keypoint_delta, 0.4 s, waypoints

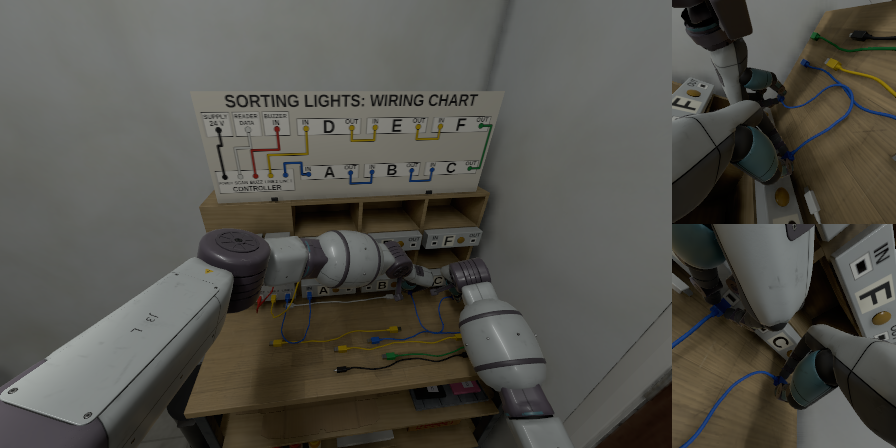R 425 638 646, 38 92 8, 3 -10 99, 2, tips 22 43 153, 24 74 155, 8 57 78. L 269 636 671, -6 88 47, -99 0 -12, 1, tips 22 -44 153, 24 -75 155, 9 -56 78. Base. Head 0 29. Camera 694, 0 48 88, 100 0 0

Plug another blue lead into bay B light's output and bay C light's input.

R500500500500499505500500496t502510497i501489497m500500500 L498499501507500501498500500t502489497i501512496m500500500 B500500500
